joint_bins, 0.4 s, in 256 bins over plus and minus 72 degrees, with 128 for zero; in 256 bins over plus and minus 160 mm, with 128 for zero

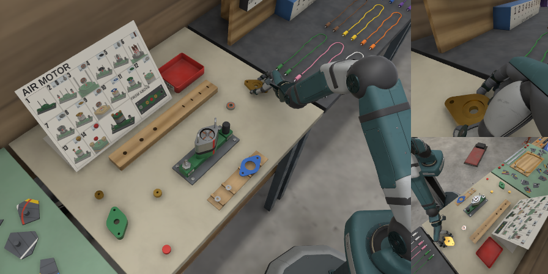R joints 74 53 96 -27 59, 290 -663 12, 63 -34 -69, -45 -89 3, 37, tips 18 10 124, 15 81 126, 6 43 74. Torso joints 630. Base. Camera 514 238 964, -2 -58 -82, -100 3 0

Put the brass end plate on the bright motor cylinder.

127 126 115 162 96 93 128 130 128 128 125 128 128 128 128 128 128 128 128
